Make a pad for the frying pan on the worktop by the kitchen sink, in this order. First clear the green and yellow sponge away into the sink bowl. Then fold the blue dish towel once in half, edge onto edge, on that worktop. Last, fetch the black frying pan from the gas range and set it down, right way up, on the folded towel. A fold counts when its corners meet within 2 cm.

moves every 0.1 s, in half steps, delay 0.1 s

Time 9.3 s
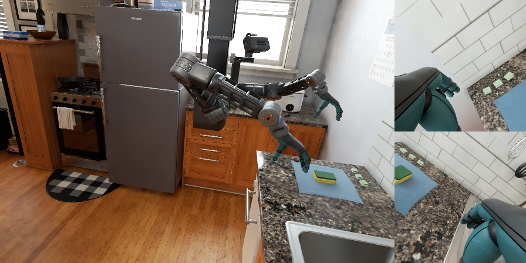C523 R596615451500600500598500481096t515488623i521606624m504606625r487607622e494540487 L684601561500600500402500519096t515512623i521394624m504394625r487393622e635591646

hold
B505500500
B518500500
B534500500
B545500500
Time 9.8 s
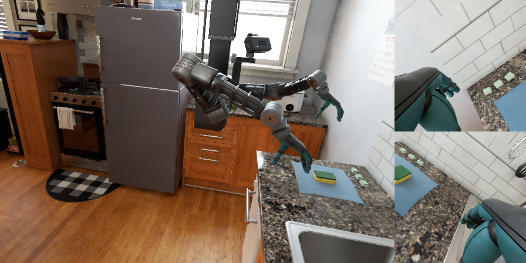C523 R602615450500600500598500481096t515488623i521606624m504606625r487607622e500540486 L690602560500600500402500519096t515512623i521394624m504394625r487393622e641591644

B544500500
B533500500
B516500500
hold
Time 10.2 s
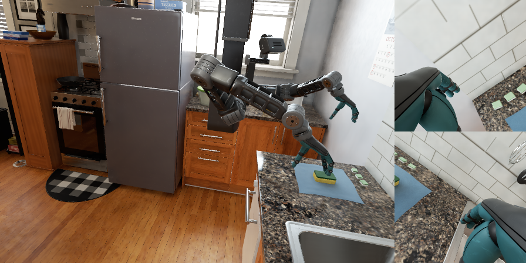C523 R617615447501600499598499481096t515488623i521606624m504606625r487607622e514540484 L705601557500600500402500519096t515512623i521394624m504394625r487393622e655591642

hold
hold
hold
hold
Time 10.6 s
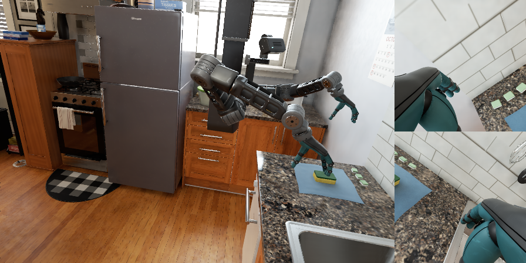C523 R616615448500600499598499481096t515488623i521606624m504606625r487607622e513540484 L704601557500600500402500519096t515512623i521394624m504394625r487393622e654591642

hold
hold
R505500503499498498500
R515500506501496496500
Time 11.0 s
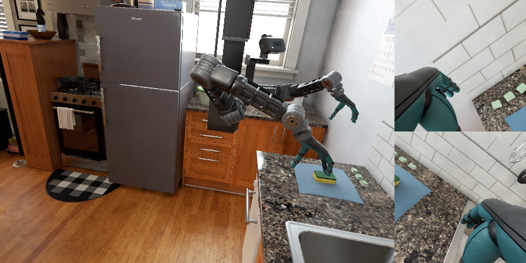C523 R616615448501600499598499482096t515488623i521606624m504606625r487607622e513540484 L704601557500600500402500519096t515512623i521394624m504394625r487393622e655591642

R528502514501492489500e506510485
R543502522501486485500e509514478
R559500531501482478500e513520470
R571496537503480472500e515528461
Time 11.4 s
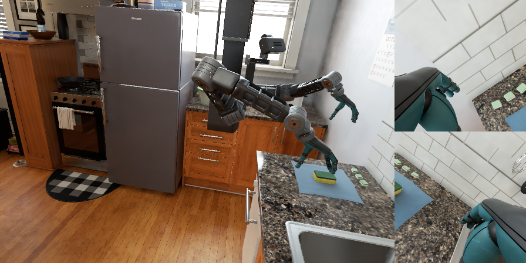C523 R625615452511599501599489490096t515488623i521606624m504606625r487607622e515543479 L704601557500600500402500519096t515512623i521394624m504394625r487393622e655591642

R582492542503480465500e517536456
R589488546502480461500e522544451
R593484551501482458500e525552448
R596476552501486453500e528558446
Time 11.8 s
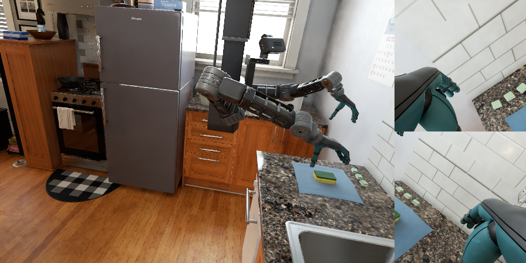C523 R646612463539592505592461505096t515488623i521606624m504606625r487607622e519551470 L704601557500600500402500519096t515512623i521394624m504394625r487393622e655591642

R595472551501492451500e534566444
R591468546501498453500
R585466541502504455500e542582448
R578468533503512459500e543588452
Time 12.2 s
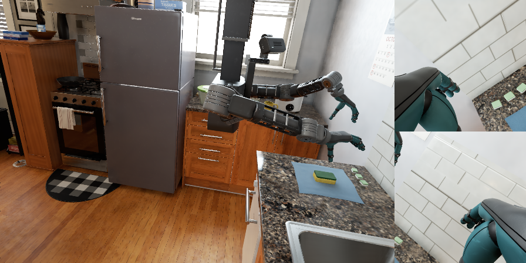C523 R663606471563577507577436506096t515488623i521606624m504606625r487607622e527564459 L704601557500600500402500519096t515512623i521394624m504394625r487393622e655591642

R570476525505518465500e547594457
R561486518506524473500e549596463
R551498513505528484500e554596472
R541510509506530494500e554596480
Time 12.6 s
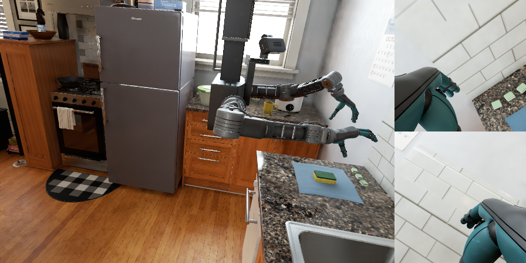C523 R678602475577563496563423490096t515488623i521606624m504606625r487607622e537583452 L704601557500600500402500519096t515512623i521394624m504394625r487393622e655591642

R530526509506528504500e552600487
R521538512506526513500e556600496
R513548519505522522500e551594502
R504556526505516528500e549588509
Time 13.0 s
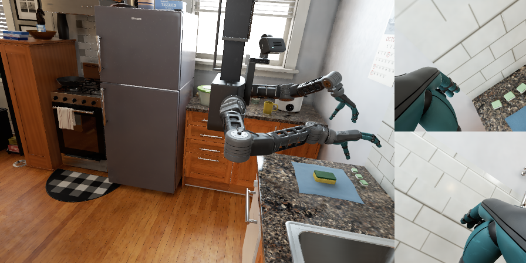C523 R681611477569571487568431475096t515488623i521606624m504606625r487607622e548603450 L704601557500600500402500519096t515512623i521394624m504394625r487393622e655591642

R498562532504510532500e549582515
R492562539506504536500e544580519
R485558543504498537500e541572522
R482554546504494537500e537564523
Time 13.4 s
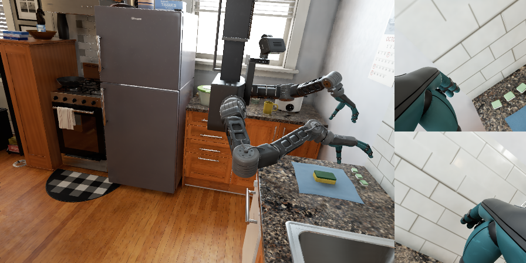C523 R679622484551585488580447472096t515488623i521606624m504606625r487607622e557619454 L704601557500600500402500519096t515512623i521394624m504394625r487393622e655591642

R479548545503490533500e534556525
R478538543503488528500e530548526
R479534539502488525500e525540523
R482524534501490521500e521530518
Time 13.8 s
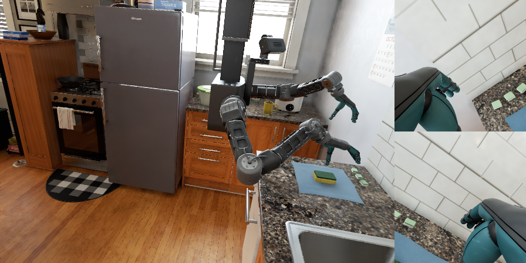C523 R674631494533594493591466478096t515488623i521606624m504606625r487607622e563629459 L704601557500600500402500519096t515512623i521394624m504394625r487393622e655591642

R485518526501492516500e515522514
R491510518501494510500e512516511
R494506508502496506500e506508504
R499502503501498502500e503504501
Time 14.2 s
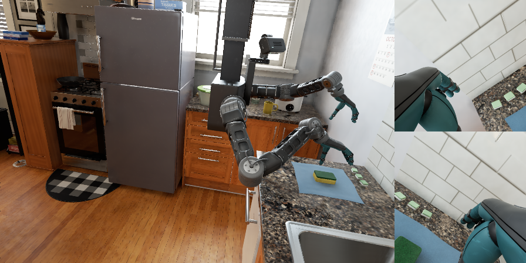C523 R672634498526597495595474482096t515488623i521606624m504606625r487607622e565633461 L704601557500600500402500519096t515512623i521394624m504394625r487393622e655591642

hold
hold
hold
R501502504499488503500t500505501i500495501m500495500r500495500 L483516499t500490501i500510501m500511500r500511500e502500512
R503506508497476505500 L466534499t500489501i500512501m500512500r500512500e503506522
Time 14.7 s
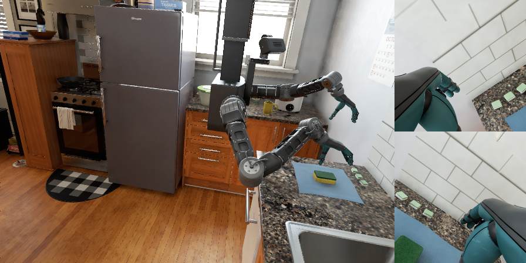C523 R672634498525597496596475487096t515491624i521602625m504604625r488604622e565632461 L702603557500600500402500519091t515506624i521401626m504400625r488400622e655591643

R501508510496468506500t500505501i500493501m500495500r500495500 L453550499t500486501i500513500m500512500r500512500e503518528
R502510512494464506500t500505500i500495500m500495500r500495500 L447558499t500488500i500511500m500512500r500512500e503524527
R504510513494462506500m500495500r500495500 L442560498t500488500i500512500m500512500r500512500e503514527
R506510513496462508500t500511502i500496501r500497500 L442560498t500488500i500512500m500512500r500512500e501514523
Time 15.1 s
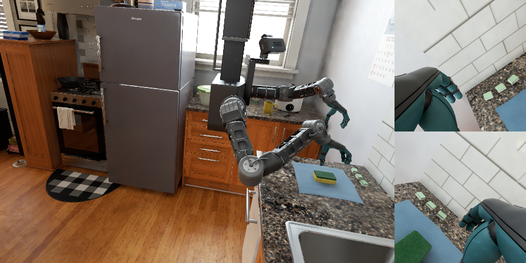C523 R672636500521598497597479509086t515496624i521596625m504598625r488598622e565630459 L692613557501600499402501519063t515493624i521415625m504414625r488414622e655595648

R504510513496462508500t500501500i500501500 L443558500t500496500i500502500m500501500r500506500e501516521
R504510513496462508500i500501500 L442560498501502502500t501483498i500508499m500504499r500505500e499530511
R504512513496462508500 L442562498t500497500i500503500m500505500r500503500e499532509
R504510513496462508500 L442560498t500499500m500505500
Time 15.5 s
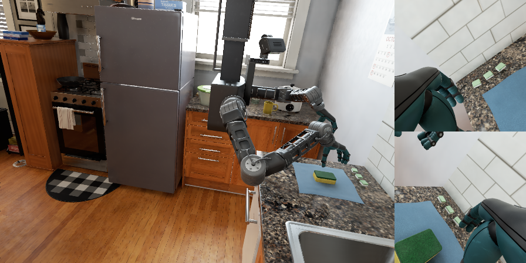C523 R673638503516599500592485536084t515498624i521596626m504597625r488597622e567629460 L680625557500600500402500520042t516479624i521424625m504421625r488421622e655600651

R504510513494462508500 L442560498t500495500i500504500
R505508515494462506500 L442558498t500502500i500500501
R504510513494462506500 L442560498i500499500
R504512513496462508500 L442560498
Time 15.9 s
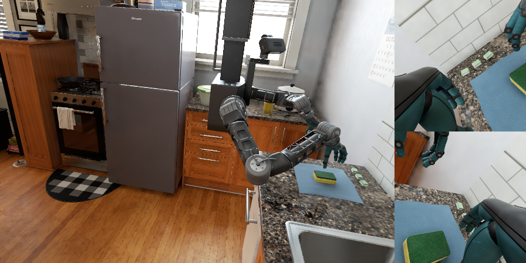C523 R674641506511599499578492562084t515498624i521596626m504597625r488597622e573630461 L667639556500600500402500520044t515482624i521424626m504423625r488422622e654606651

R504512513496462508500 L442560498502502499500
R505510515496462508500 L442558498
R504510513494464508500 L451550499
R504510513494464508500 L462540500e496516495
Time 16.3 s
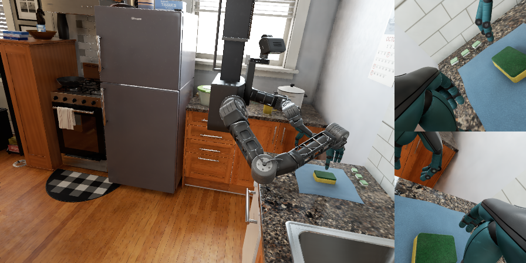C523 R674643509506600499561497579084t515498624i521596626m504597625r488597622e581630464 L657649556500600500402500521045t515483624i521423625m504423625r488422622e653613650

R505510515494462508500 L478522499
R505510515494462508500
R505510515494462508500 L500500500
R504510513496464506500
